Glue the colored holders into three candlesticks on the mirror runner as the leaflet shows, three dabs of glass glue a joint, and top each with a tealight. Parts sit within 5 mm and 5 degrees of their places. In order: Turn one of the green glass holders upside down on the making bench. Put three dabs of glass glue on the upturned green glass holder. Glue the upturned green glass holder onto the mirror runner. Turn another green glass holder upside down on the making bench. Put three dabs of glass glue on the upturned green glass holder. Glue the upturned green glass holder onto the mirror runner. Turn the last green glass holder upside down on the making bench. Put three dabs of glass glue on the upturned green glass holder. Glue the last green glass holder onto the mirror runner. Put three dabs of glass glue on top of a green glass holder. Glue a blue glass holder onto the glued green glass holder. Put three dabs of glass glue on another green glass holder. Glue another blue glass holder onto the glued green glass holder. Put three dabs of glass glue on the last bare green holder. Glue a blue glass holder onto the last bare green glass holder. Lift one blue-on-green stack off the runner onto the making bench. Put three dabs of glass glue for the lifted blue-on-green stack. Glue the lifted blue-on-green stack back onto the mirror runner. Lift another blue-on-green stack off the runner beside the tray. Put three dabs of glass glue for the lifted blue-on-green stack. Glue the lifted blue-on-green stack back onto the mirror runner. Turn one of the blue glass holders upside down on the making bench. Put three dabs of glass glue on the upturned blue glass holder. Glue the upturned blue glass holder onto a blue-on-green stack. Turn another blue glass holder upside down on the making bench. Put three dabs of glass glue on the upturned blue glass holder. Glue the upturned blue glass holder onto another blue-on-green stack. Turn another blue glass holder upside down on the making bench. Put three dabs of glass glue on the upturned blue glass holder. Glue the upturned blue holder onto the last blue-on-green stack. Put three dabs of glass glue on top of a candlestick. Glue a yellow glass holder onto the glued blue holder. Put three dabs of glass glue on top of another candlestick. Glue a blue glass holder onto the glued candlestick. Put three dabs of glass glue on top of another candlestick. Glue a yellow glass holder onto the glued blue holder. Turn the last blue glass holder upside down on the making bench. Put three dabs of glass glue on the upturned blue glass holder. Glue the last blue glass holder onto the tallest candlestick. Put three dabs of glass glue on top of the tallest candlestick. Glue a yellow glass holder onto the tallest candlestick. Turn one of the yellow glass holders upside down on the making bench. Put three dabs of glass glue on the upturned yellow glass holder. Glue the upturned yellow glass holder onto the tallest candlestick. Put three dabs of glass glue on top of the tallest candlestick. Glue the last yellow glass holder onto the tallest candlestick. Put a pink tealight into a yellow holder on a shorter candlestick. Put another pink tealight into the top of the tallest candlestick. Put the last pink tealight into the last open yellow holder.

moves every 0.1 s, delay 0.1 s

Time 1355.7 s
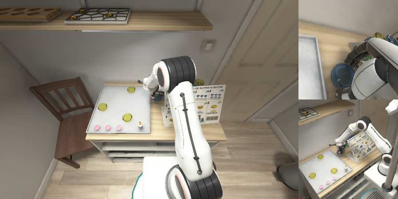C549 R520694429500600501564499577076t522516677i534614678m509612678r486559581l469559573e522557331 E500550

R504472502
R507468504
R511463507
R516462509
